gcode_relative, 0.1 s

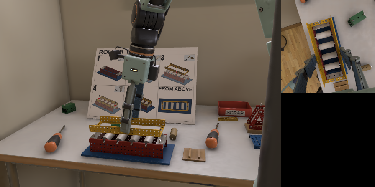R 432 174 99, 10 18 -98, 89 -45 1, 73. Base. Camera -208 274 347, 95 -19 -26, -21 -98 -3

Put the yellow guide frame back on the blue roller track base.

G91 G1 X-0.3 Y0.0 Z-2.3 A0.0 B0.0 C0.0 S60.0
